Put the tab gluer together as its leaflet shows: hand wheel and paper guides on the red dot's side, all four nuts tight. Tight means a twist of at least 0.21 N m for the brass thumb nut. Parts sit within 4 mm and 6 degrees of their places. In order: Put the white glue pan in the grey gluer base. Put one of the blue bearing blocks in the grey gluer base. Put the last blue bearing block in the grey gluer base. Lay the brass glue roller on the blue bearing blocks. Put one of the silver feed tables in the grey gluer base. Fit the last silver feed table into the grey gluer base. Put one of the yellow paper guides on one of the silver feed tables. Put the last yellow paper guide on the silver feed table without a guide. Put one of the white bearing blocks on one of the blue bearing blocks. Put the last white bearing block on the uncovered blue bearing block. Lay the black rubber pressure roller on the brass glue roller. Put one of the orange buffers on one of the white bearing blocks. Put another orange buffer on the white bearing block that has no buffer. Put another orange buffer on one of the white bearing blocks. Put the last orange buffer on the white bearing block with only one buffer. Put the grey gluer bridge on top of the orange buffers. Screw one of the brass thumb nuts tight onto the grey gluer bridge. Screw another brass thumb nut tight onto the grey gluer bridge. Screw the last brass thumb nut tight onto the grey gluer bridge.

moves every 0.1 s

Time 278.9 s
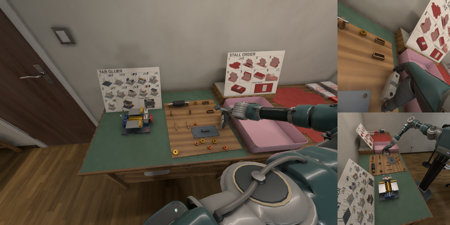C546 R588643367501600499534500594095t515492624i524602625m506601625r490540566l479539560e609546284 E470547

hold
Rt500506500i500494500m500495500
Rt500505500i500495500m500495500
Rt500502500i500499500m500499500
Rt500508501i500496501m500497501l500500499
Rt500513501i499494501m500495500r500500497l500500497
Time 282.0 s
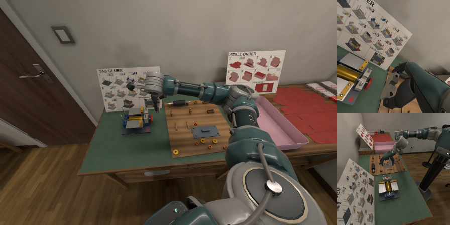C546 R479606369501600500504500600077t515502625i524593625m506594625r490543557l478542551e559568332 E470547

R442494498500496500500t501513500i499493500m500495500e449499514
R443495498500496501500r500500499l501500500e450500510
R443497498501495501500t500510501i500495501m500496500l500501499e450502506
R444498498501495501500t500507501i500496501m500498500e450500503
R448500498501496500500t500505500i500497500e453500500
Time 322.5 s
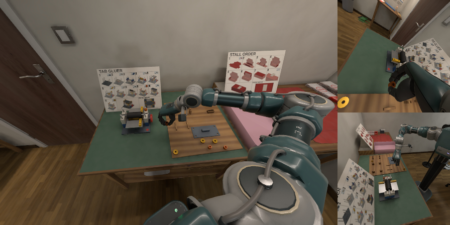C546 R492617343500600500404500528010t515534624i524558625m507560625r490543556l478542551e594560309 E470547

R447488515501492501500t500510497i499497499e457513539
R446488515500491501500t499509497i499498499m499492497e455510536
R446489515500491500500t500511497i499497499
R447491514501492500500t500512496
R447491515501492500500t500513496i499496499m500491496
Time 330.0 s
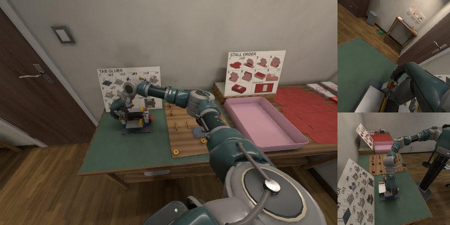C546 R428626361498600500400498492031t515524624i523570625m507571625r490542562l478540556e528577335 E470547

Rt500499500r499500503
Rr500500502
R499493498r500500502l500499501
R499482498
R505472497500499500500r500499501
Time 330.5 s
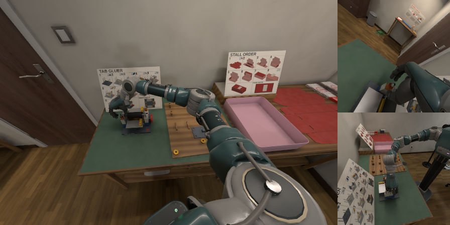C546 R428621361498600500400498492032t515523624i524571626m507571625r490541565l478539558e528575336 E470547

R514467495r500499501l501500501e514484504
R528469492500498500500e528484503
R542476488500496500500
R551484485500495499500
R555490483500495499500
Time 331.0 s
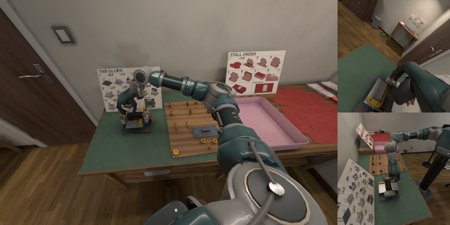C546 R447608355498600500401498486032t515523624i524571626m507571625r490540566l479539559e545569336 E470547

R555493483500495499500
R555496483499495499500
R555498483499495499500
R556500484500495500500
R556503484500495500500e550488473
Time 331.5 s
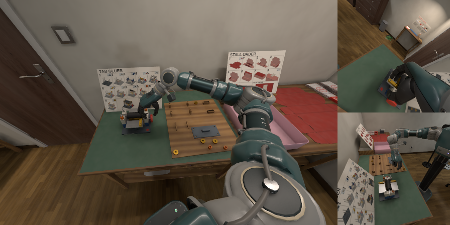C546 R477607347498600501403498477032t515523624i524571626m507571625r490540566l479539559e572567326 E470547

R556505483499495499500e546487471
R555506483499495499500
R555508484500495499500
R555510484500495499500
R555512484500495499500
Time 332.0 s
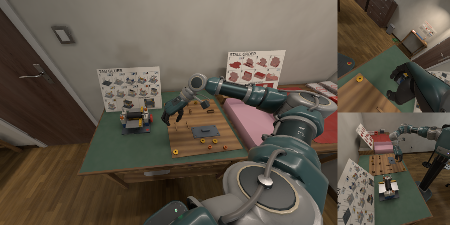C546 R503610339499600500405499470032t515523624i524571626m507571625r490540566l479539559e594559309 E470547

R554513484500495499500
R553515484499495499500
R552517484499495499500
R552520485500495499500
R551522486500496499500
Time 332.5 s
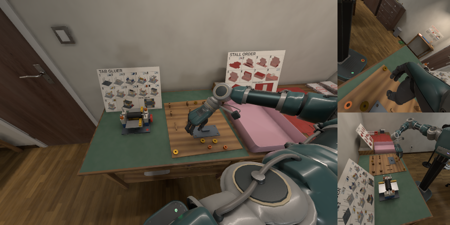C546 R534620331499600500408499460032t515523624i524571626m507571625r490540566l479539559e607547290 E470547

R549523486500496499500
R544525487500495500500
R536525489500496500500e503497490
R526524493500497499500
R514522496
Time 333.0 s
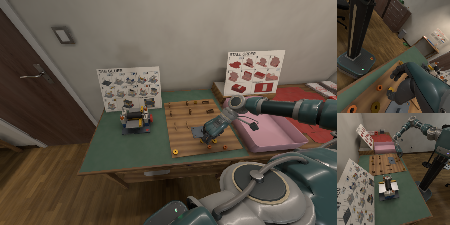C546 R553632326499600500411499455032t515523624i524571626m507571625r490540566l479539559e609542282 E470547

R505517497
hold
R499501499
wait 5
R499500499
hold
hold
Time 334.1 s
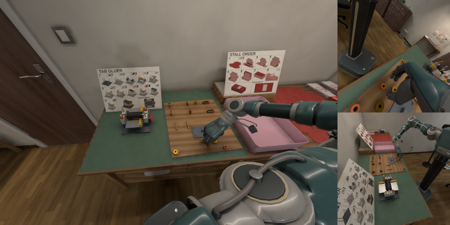C546 R553636325500600500411500455032t515523624i524571626m507571625r490540566l479539559e609543283 E470547

hold
R500505497500499500500t500502500i499497500m499499500
R501510495t501507499i499495499m499497499r500500498l500500499
R502512494t500502500i500498500m500499500r500499500l500499500
R502512495t500499500i500501500r500500501
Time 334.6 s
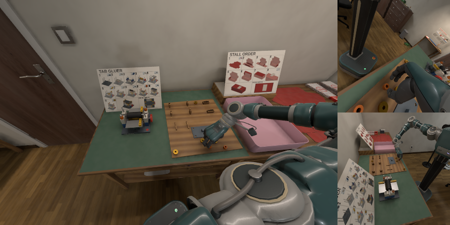C546 R554640324500600500411500454026t515527624i523567625m506569625r490540565l479539559e609544284 E470547

R501515496r500500501l500500501
R500516498
R499514499i500501500
R499509499
hold
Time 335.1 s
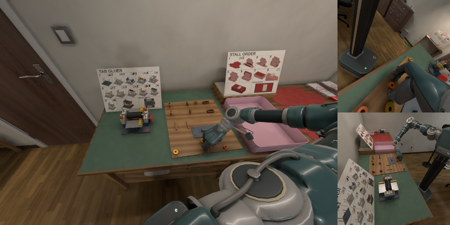C546 R554647323500600500411500454029t515525624i523569625m506569625r490540566l479539560e608546287 E470547

hold
hold
Rt500504500i500495500m500495500
Rt500509500m500490500
Rt500506500i500494500m500495500
Ri500494500m500495500
